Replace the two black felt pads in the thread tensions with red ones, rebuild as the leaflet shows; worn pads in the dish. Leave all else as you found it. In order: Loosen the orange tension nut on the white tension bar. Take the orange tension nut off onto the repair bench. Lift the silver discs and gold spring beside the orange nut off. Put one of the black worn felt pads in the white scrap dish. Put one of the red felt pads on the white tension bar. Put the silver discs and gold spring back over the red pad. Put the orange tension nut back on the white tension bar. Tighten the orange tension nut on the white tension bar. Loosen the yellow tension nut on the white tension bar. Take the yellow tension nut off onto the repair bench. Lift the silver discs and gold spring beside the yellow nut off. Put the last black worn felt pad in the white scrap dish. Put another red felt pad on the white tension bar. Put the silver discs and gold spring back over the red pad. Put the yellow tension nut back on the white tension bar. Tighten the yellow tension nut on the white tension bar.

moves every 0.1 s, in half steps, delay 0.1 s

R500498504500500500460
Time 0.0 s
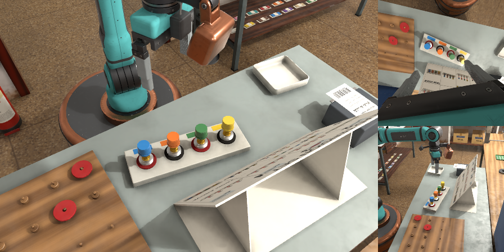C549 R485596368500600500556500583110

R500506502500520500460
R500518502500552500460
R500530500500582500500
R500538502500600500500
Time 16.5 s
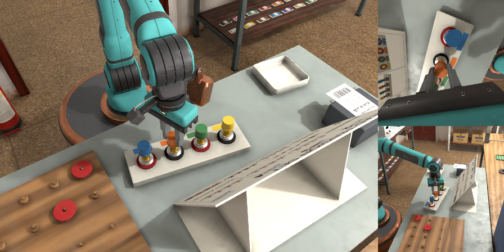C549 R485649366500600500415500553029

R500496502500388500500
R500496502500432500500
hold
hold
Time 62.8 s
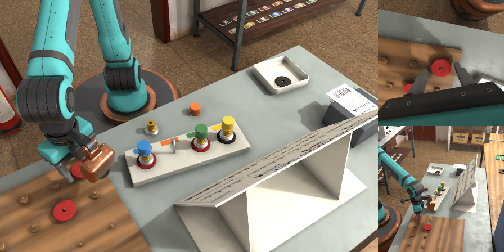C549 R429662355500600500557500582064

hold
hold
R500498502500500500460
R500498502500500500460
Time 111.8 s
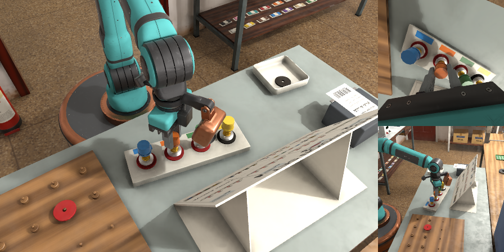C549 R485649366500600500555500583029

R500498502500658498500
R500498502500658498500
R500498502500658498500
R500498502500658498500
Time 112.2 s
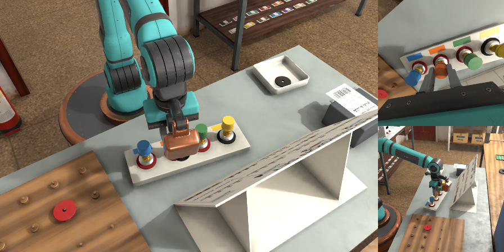C549 R485649366500600500599500516029

R500500502500658500500
R500500500500658500500
R498498500500658500500
R498498500500658500500
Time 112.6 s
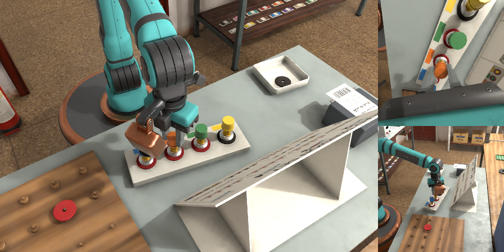C549 R486649366500600500572500431029

R498498502500658500500
R498498502500658500500
R498498502500658500500
R498498502500658500500
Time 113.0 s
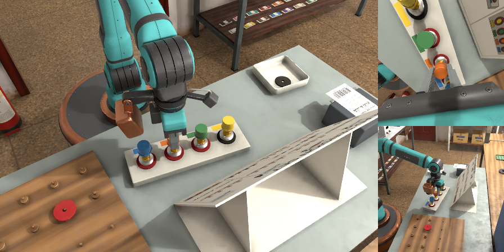C549 R486649366500600500508500400029

R498498502500656500500
R498498502500628500500
R498498502500584500500
hold
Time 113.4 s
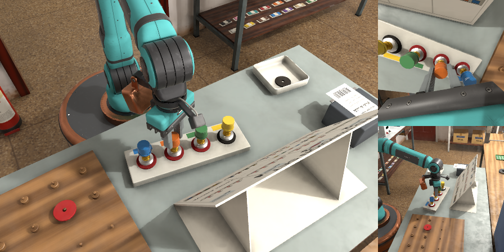C549 R486649366500600500434500425029

hold
hold
hold
R498498502500500500514
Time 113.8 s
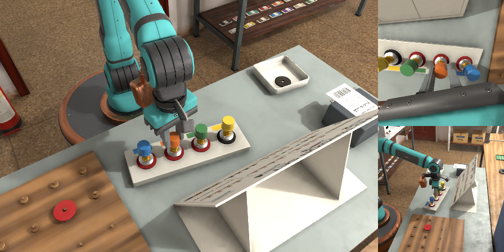C549 R485649366500600500422500438029

R498498502500500500510
hold
R500498504500472500500
R500498504500430500500
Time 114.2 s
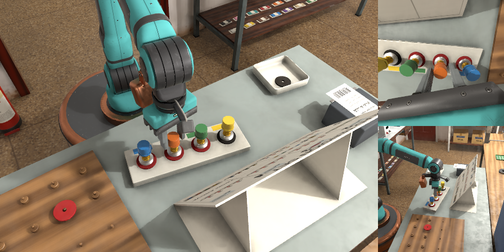C549 R485650366500600500421500438039

R500498504500390500500
R500498502498364500500
R500498502498354500500
R500496502498350500500
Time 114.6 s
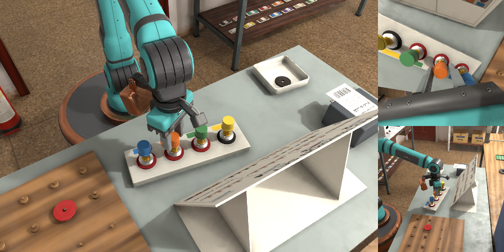C549 R485650366500600500455501411039

R500496502500350500500
R500496502500350500500
R500498504500350500500
R498498504498350500500
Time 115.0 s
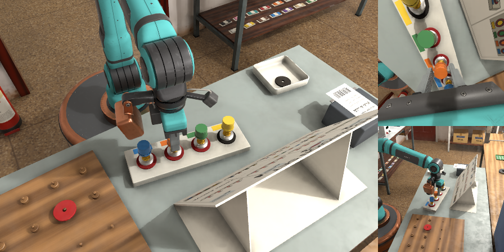C549 R486650366500600501540500408039

R498498504498350500500
R498498504498350500500
R500498502500350500500
R500498502500350500500
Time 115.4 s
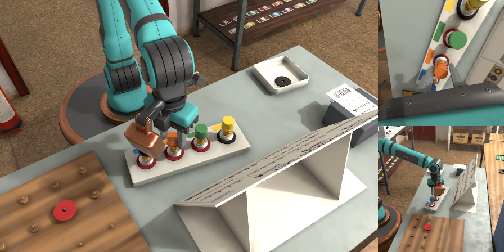C549 R485650366500600500589500454039

R500496502500350500500
R500496502500350498500
R500496502500376498500
R500496502500418498500
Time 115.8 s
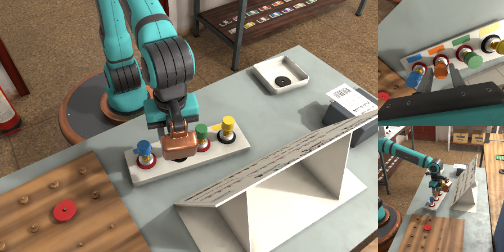C549 R485650366500600500592500540039

hold
hold
hold
hold
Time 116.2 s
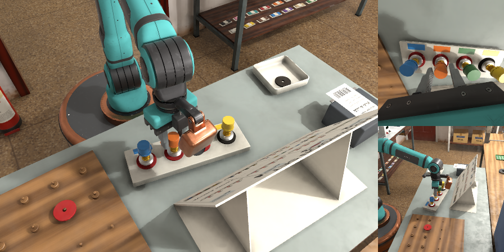C549 R486650366500600500578500562039

R498498502500500500461
hold
hold
hold
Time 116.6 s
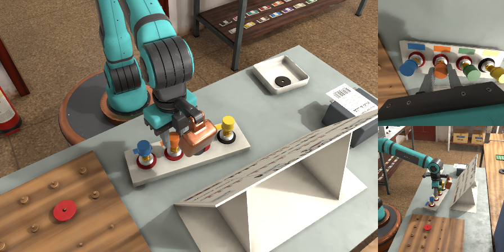C549 R485650366500600500578500562029

hold
R500498502500526500500
R500498502500566500500
R500498502500606500500
R500498502500628500500
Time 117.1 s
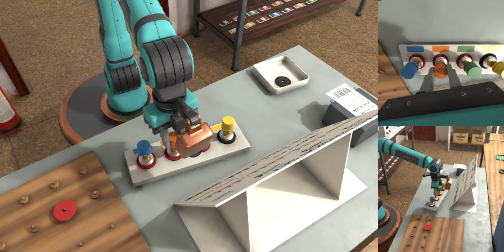C549 R485650366500600500591500541029

R500498502500638500500
R500498502500642500500
R500498502500642500500
R500498502500642500500
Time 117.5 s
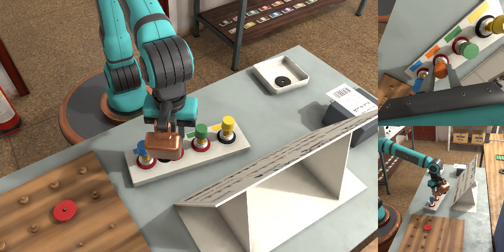C549 R485650366500600500598500479029

R500498502500642500500
R500498502500642500500
R500498502502644500500
R500498502502644500500
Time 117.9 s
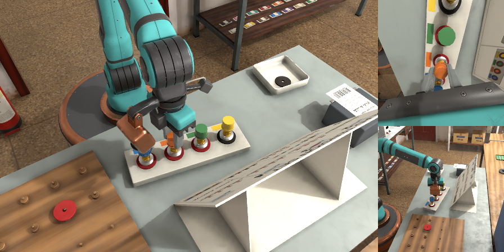C549 R485650366500600500550500414029

R500498502502632500500
R500498504500612500500
R500498502500580500500
R500498502500548500500
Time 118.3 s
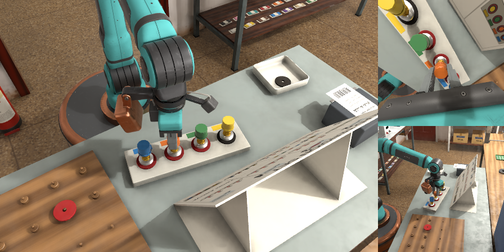C549 R485650366500600500496500400029

hold
hold
hold
hold
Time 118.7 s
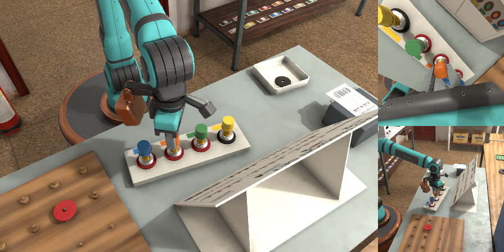C549 R485650366500600500481500402029

R500498502500502500515
hold
hold
hold
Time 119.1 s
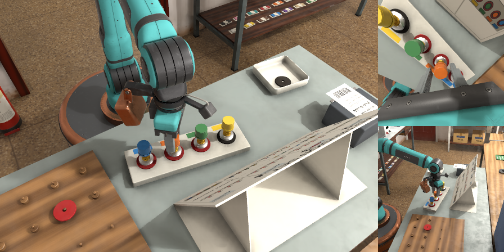C549 R485650366500600500480500402044

R500496504
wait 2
R498474502
R504454504500502500500
R534442515500514498500
R571448530500528500500
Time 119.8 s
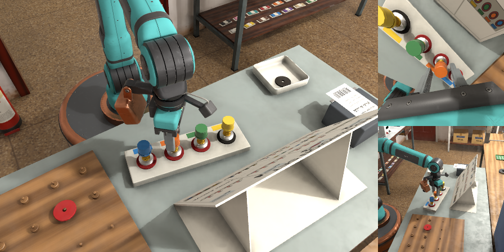C549 R485648366500600500480500402044

R605462543500542500500
R624478548500550500500
R632486552500554498500
R628494550500554498500
